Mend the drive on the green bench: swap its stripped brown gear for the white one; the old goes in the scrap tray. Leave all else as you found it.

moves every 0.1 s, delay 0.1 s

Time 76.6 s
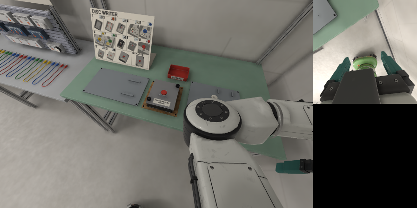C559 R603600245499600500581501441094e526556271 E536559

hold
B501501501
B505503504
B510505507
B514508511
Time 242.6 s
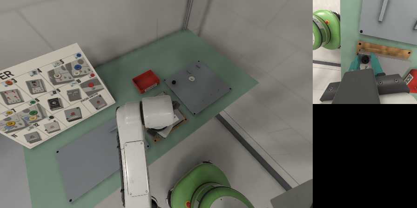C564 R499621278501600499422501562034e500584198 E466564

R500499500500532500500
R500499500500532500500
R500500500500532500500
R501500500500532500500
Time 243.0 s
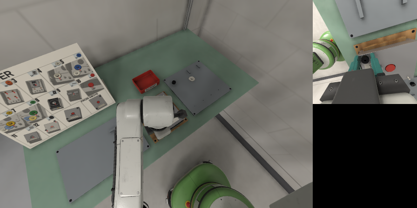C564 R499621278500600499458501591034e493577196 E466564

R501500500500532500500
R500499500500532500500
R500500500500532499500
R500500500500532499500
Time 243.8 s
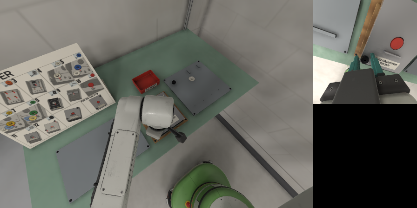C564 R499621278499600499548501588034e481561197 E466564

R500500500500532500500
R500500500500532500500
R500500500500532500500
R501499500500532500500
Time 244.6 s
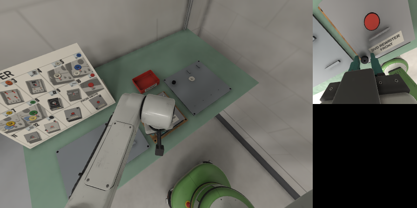C564 R500621277499600500599501514034e473547201 E466564

R500499500500532500500
R500500500500532500500
R500500500500500500500
hold
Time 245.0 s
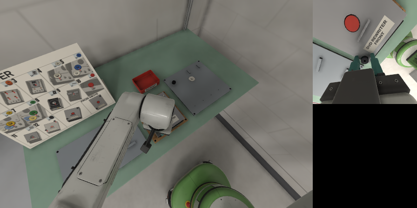C564 R500621277499600500596501472034e470540203 E466564

hold
hold
hold
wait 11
Re504508497
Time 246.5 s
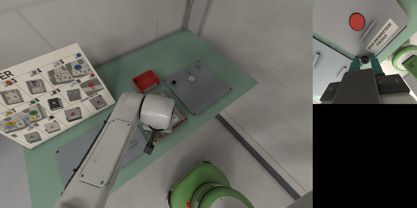C564 R500621277499600500599501485034e471542202 E466564

Re511522491
Re517533488
Re520537488
Re521537491
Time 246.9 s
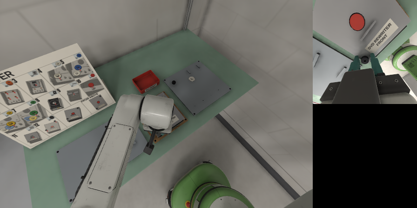C564 R500621277499600500599501485034e474550199 E466564

Re522537493
Re523536495
Re524535497
Re524533500
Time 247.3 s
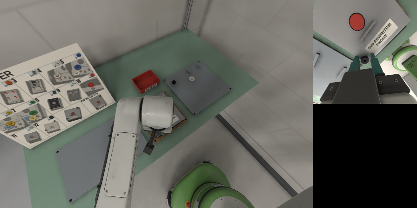C564 R500621277499600500599501485034e484565196 E466564

Re517523501
hold
hold
hold
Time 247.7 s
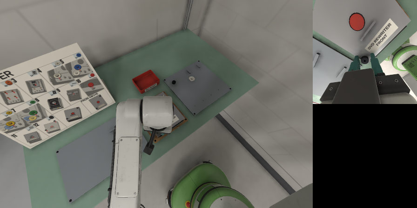C564 R500621277499600500599501485034e491574196 E466564

hold
R500500500500506500500
R500500500500515500500
R500500500500521500500
R501499500500516500500
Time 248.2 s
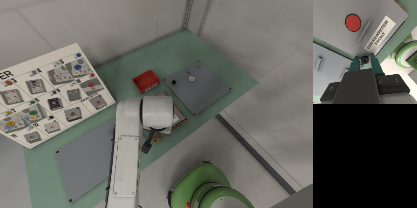C564 R499621277499600500596501472034e489572196 E466564

R501499500500508500500
hold
R500500500
hold
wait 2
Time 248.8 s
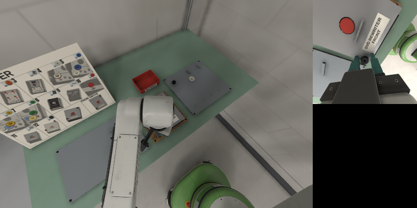C564 R500621277499600500592501462034e487569196 E466564

R500500500500499500496
hold
R500500500500500500500
hold
hold
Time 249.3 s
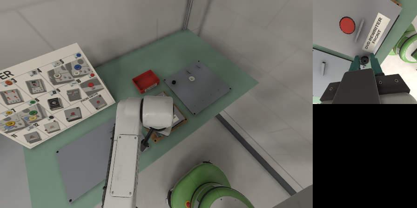C564 R500621277499600500593501462030e487570196 E466564

R500499500500500500496
hold
R500500500500500500496
hold
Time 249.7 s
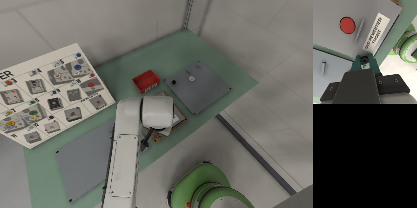C564 R500621277499600500592501462022e487569196 E466564

R500500500500500500496
hold
R501500500500500500496
hold
hold
hold
R500499500
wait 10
R500499500500495500500
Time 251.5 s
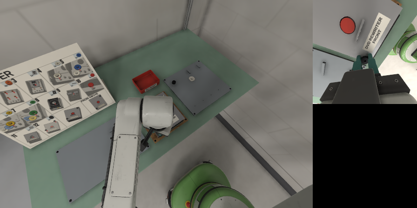C564 R499621277499600500592501462021e487569196 E466564

R500499500500480500500
R500499500500466500500
R501499500500460500500
R501499499500459500500
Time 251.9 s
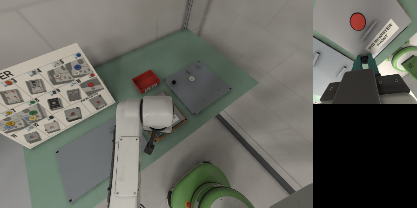C564 R499621277499600500600501494021e490574196 E466564

R500499499500459500500
R500499499500458500500
R501499499500458500500
R501499500500459500500
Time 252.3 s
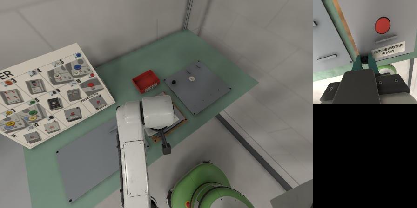C564 R499621277499600499586501552021e499584197 E466564

R500500500500459499500
R500500500500459499500
R500500500500459500500
R500499500500459500500
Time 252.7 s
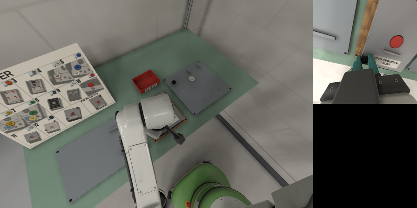C564 R499621278500600499542501591021e508592201 E466564

R500499500500458500500
R500499499500458500500
R500499499500459500500
R500499500500459500500
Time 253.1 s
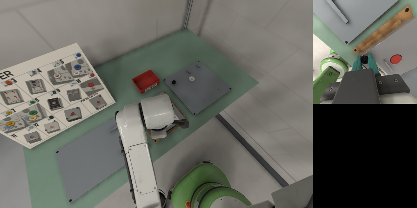C564 R499621278501600499483501599021e508592201 E466564

R500499500500459500500
R500499500500458500500
R500499500500458500500
R500499500500459500500
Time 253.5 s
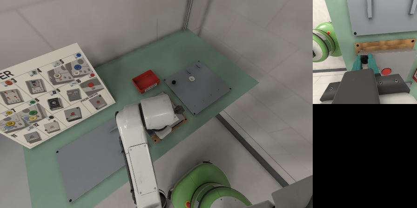C564 R499621278501600500431501572021e508592200 E466564

R500499500500464500500
R500499500500478500500
hold
hold
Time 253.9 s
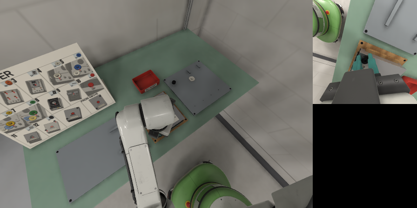C564 R499621277501600500408501538021e508592200 E466564

R500500500
R500499500
Re496496498
R500500500e500500500
Re499499500
hold
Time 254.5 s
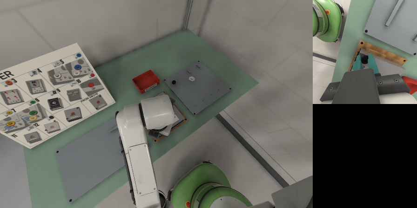C564 R499621277501600500408501538021e508592200 E466564

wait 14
R500500500500500500515
R500500500500500500513
hold
hold
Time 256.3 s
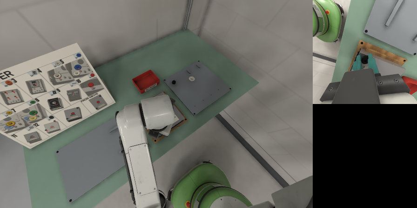C564 R499621277501600500408501538021e507592200 E466564

hold
hold
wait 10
R500499500e497497499
Re495495498
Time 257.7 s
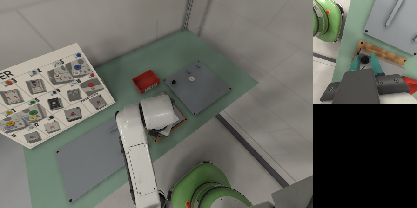C564 R499621277501600500408501538034e507592200 E466564

hold
Re495496498
hold
hold
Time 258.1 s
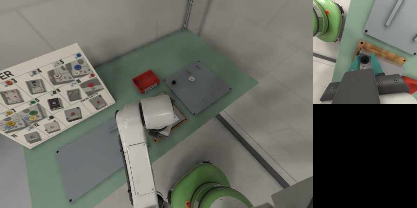C564 R498621277501600500408501538034e506590199 E466564

hold
R501499500500502500500
R501499500500513500500
R501500500500525500500
R500500500500531500500
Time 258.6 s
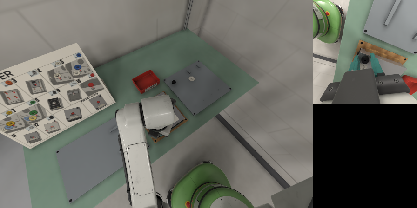C564 R499621277501600500410501545034e504589199 E466564

R500500500500532500500
R500499500500532500500
R500500500500532500500
R500500500500532500500
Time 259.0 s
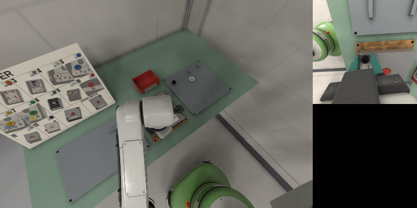C564 R499621278501600499439501580034e497581197 E466564

R500500500500532500500
R499499500500532500500
R500499500500532499500
R500500500500532499500
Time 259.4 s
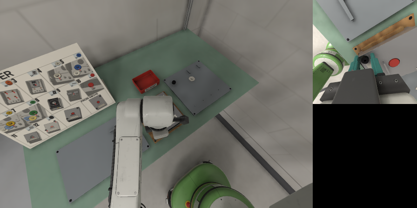C564 R499621278500600499482501598034e490573196 E466564

R500500500500532500500
R500500500500532500500
R500499500500532500500
R500499499500532500500
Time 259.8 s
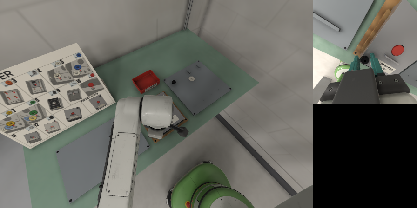C564 R499621278500600499528501596034e484566196 E466564

R500500499500532500500
R500500500500532500500
R500500500500531500500
R500499500500531500500
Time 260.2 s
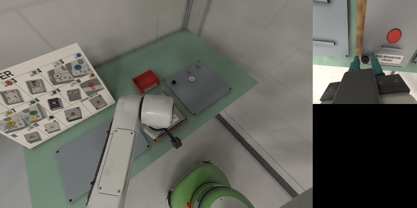C564 R499621278499600499568501573034e479558197 E466564

R501499500500532499500
R501500500500532499500
R500500500500532500500
R500499500501532500500
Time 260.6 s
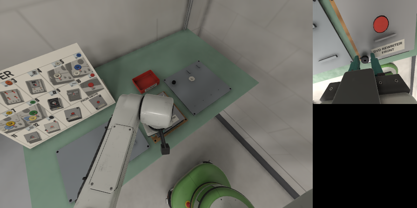C564 R500621277500600499593501535034e475551199 E466564

R500499500501532500500
R500500500500532500500
R500500500500532500500
R500500500500530500500
